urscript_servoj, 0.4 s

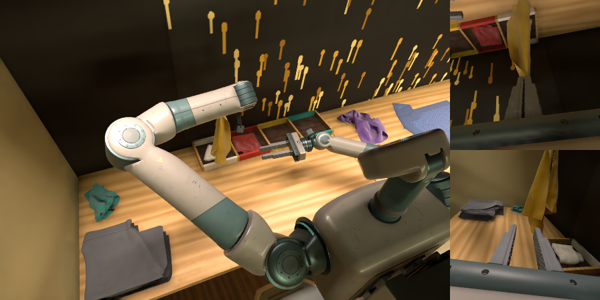R joints 41 43 -57 111 113 -26 -56, 578 -3 200, 23 96 -13, 97 -23 0, 34. L joints 126 39 -105 122 75 -74 -98, 639 155 430, 67 -4 -74, 6 100 1, 1. Torso joints 735. Base. Camera -119 447 1097, 63 -25 -73, -37 -93 -1
servoj([0.7146, 0.7519, -0.9933, 1.9348, 1.9642, -0.4488, -0.9716]) # right
rq_move(186) # right
servoj([2.1950, 0.6859, -1.8365, 2.1329, 1.3153, -1.2993, -1.7032]) # left
rq_move(252) # left
set_torso([0.735])
set_base([0.000, 0.000, 0.0000])

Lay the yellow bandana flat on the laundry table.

servoj([0.6850, 0.6832, -0.9134, 1.8354, 2.0782, -0.5870, -1.1212]) # right
servoj([2.1810, 0.7548, -1.8118, 2.1500, 1.3443, -1.2061, -1.8921]) # left
rq_move(255) # left
set_base([0.000, 0.000, 0.0001])
